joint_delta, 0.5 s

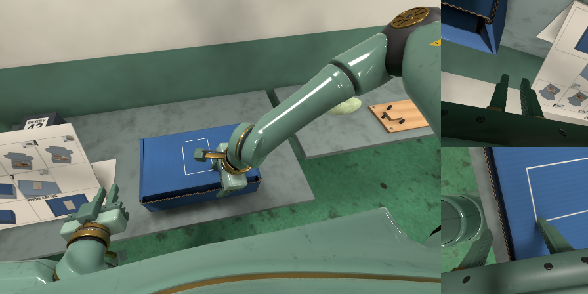R joints 90 25 -128 120 63 -50 35, 320 -53 140, 12 30 -95, 99 0 13, 74. L joints 47 56 -115 137 -2 -112 149, 325 224 187, 90 3 -43, -6 100 -5, 20. Torso joints 497. Base. Head -12 57. Camera 93 -14 671, 53 -11 -84, -20 -98 0

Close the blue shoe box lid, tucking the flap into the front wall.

R491499499492496506496499 E499500
